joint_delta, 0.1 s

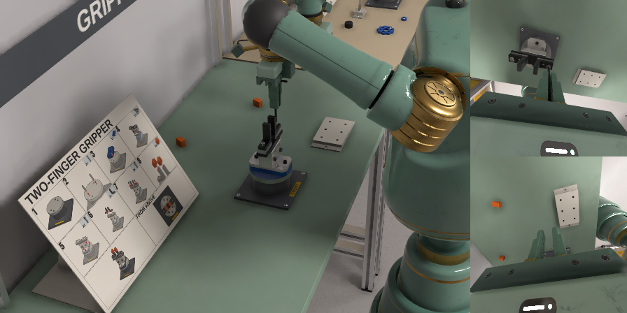R joints 106 57 -108 114 -117 96 -64, 422 -270 1045, -1 0 -100, -100 -1 1, 16. L joints 121 1 -120 91 139 -74 96, 426 -31 1071, 0 0 -100, -1 -100 0, 4. Torso joints 392. Base. Camera -87 1283 1923, 35 -74 -58, -92 -39 -6

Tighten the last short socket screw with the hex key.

R500500500501500500500500 L477509525494489468408496 B500500500
